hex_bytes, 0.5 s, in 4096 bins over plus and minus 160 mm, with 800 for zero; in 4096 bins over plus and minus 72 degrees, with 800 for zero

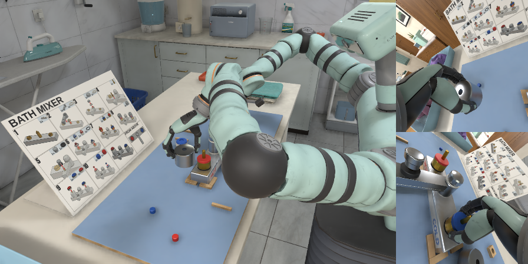R 76 513 893, 0 100 -1, -96 0 -27, 35, tips 13 16 104, 20 64 105, 6 64 105. L -45 403 610, 0 100 0, 97 0 25, 43, tips 13 -12 104, 20 -66 105, 5 -69 105. Base. Camera 587, -1 50 87, 100 3 0

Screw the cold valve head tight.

8167FC80E8077F9BB2C007FF83D7E88017E17F57F87E47F27FD7FE801800800800A5D800800800800800800800800800800800800
